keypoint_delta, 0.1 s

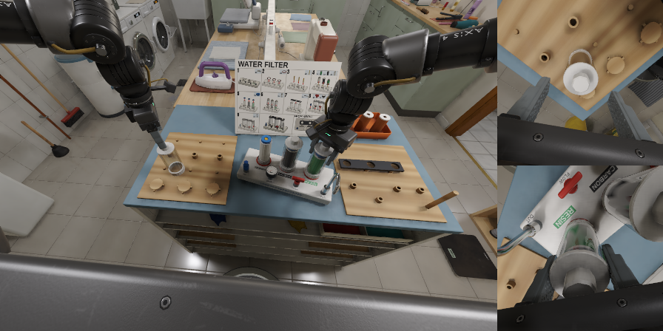R 234 445 371, 0 100 0, -65 0 76, 56. L -279 394 409, 0 100 0, 42 0 -91, 77. Camera 1465, 0 80 60, 100 0 0

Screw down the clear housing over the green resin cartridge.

R500500500493500508506500493 L500500500
